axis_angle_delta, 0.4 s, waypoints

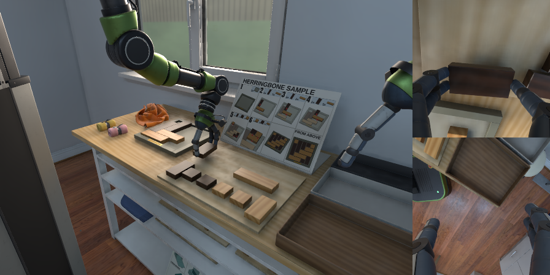R 659 -69 1070, 0 0 -100, 100 0 0, 126, tips 0 -75 146, 12 74 147, -12 74 147. L 324 426 834, 0 1 -100, -52 -86 -1, 90, tips 0 53 145, 12 -54 147, -12 -55 147. Base. Camera 384 -430 1269, -6 91 -42, 100 6 -1

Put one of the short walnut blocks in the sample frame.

right position: 0.0 0.0 0.0
left position: -5.0 13.3 3.1; rotation: 0.04 -0.16 -0.99 3.5; gripper: 7.5; thumb: 0.0 -1.4 0.0; index: 0.0 1.3 0.1; middle: 0.0 1.2 0.0
base: 0.0 0.0 0.0
